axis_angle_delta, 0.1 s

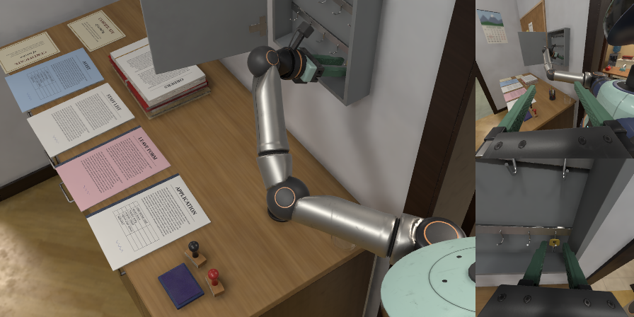R 271 -643 1278, -69 -57 -45, -64 77 0, 32. L 270 111 1347, 12 -99 -7, -99 -13 5, 80. Camera 221 444 2206, 18 -63 -75, -97 -22 -6

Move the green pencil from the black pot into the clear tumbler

right position: 1.8 1.5 0.3; rotation: 0.44 -0.33 0.83 0.6
